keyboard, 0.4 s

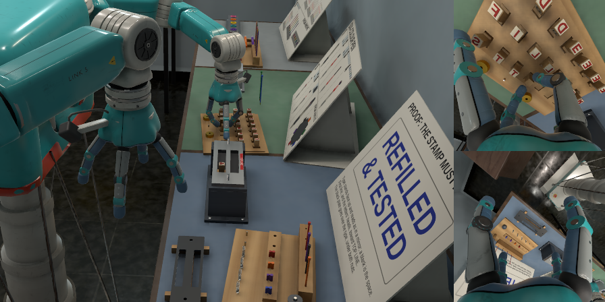R -118 427 659, 0 100 0, 9 0 100, 126, tips 0 -73 123, 72 0 123, 0 72 123, -72 0 123. L 20 643 1299, -1 100 3, 100 0 8, 19, tips 0 16 123, 96 0 109, 0 -16 123, -95 0 110. Base. Camera 678, 2 49 87, 100 -5 0

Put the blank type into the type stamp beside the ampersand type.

L> f5 w1
